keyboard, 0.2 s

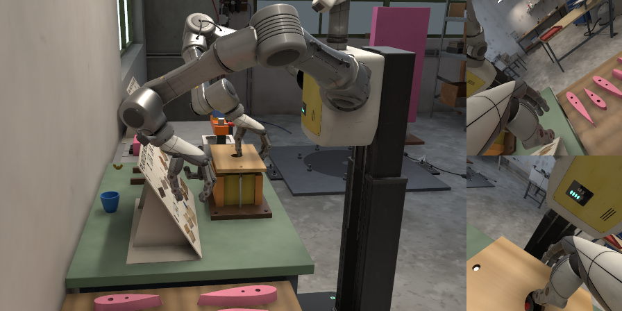R 63 488 1502, -5 100 5, 99 4 13, 52, tips 13 16 134, 25 84 135, 6 85 135, -11 85 131. L -94 445 1052, 0 100 0, -99 0 -15, 36, tips 14 -25 134, 25 -77 136, 7 -77 135, -11 -44 71. Base. Camera 1448, 0 31 95, 100 -1 0

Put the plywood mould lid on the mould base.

R> d1 f4 x15
